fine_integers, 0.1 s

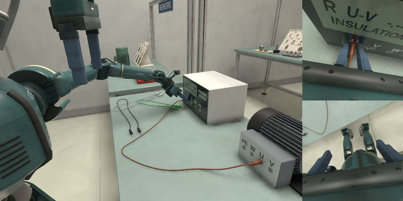R 288 5 392, 0 0 -100, 0 -100 0, 110. L 597 637 60, 69 15 -71, 21 -98 0, 22. Base. Camera 403 -368 469, 0 93 -38, 100 -3 -6
28833,498,39201,31416,2,-8,11000,59658,63665,6009,-28159,-2945,-11672,2173,0,0,0

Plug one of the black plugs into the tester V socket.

28828,495,39199,31413,4,-11,11000,59658,63665,6009,-28158,-2944,-11668,2573,19,10,-4
